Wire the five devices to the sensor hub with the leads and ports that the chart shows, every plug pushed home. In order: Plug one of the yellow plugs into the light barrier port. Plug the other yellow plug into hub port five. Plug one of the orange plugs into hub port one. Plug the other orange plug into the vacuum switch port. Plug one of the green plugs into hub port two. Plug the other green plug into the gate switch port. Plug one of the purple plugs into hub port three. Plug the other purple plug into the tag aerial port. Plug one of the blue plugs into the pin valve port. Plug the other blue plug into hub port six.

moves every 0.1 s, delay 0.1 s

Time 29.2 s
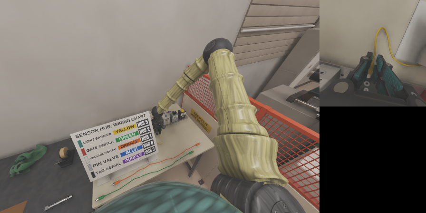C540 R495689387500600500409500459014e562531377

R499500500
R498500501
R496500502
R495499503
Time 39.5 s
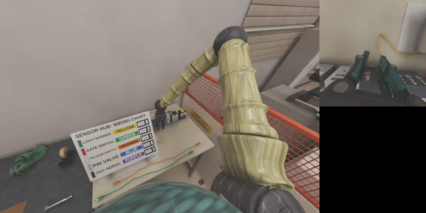C540 R506676388500600498401499486032e574519369

R549500482495526500500
R549500482495526500500e540496484
R549500482496526500504e542497482
R548501481496525500500e543497480
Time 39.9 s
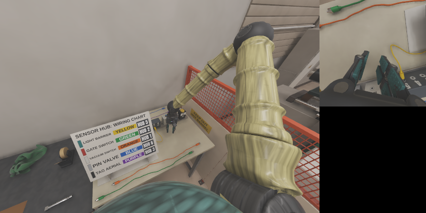C540 R527676380497600492403499524035e592517362

R548501482496525501500
R548502482496525501500
R548503482496525501503e541499474
R548505482497525502500e540500473
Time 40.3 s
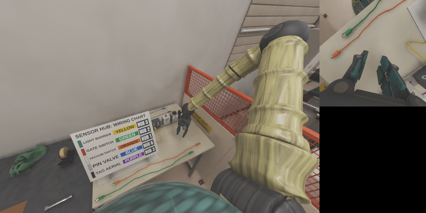C540 R547677372491599489418499558038e611516351

R547507482497525502500e536500474
R544508483498523502500e530500476
R538509486498520501500e523500480
R531508488499517500500e516500485
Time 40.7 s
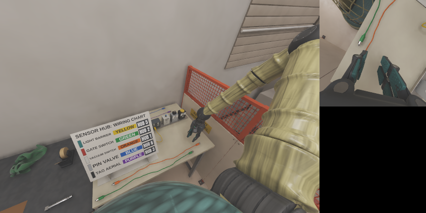C540 R566680365483598490444499583039e625517340

R524507491499513500500e511500490
R517505493499509500500
R510503496500505500500
R504501498
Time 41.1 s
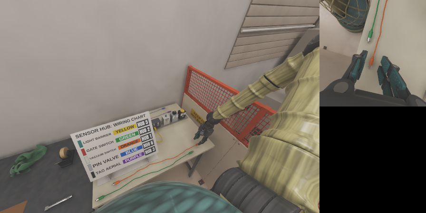C540 R576683361481598492460500592039e629517336

hold
hold
R498508502500500500494
R496517504500501500488
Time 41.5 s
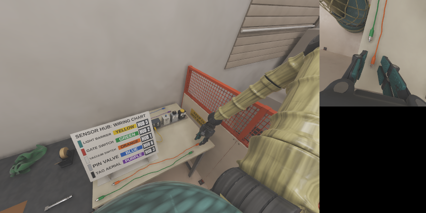C540 R577683361481598492460499592039e628518338

R495523504e491519520
R494525503e491519520
R495523501e489517520
R495518499e486512519
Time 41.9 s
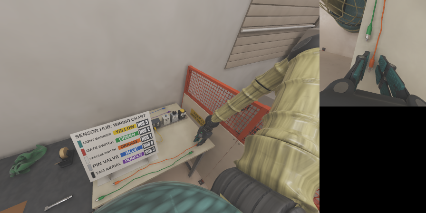C540 R575693363481598492461500592027e624526346

R496513498e488508514
R497509498e491506510
R499505499e495503505
R500501500e497500502
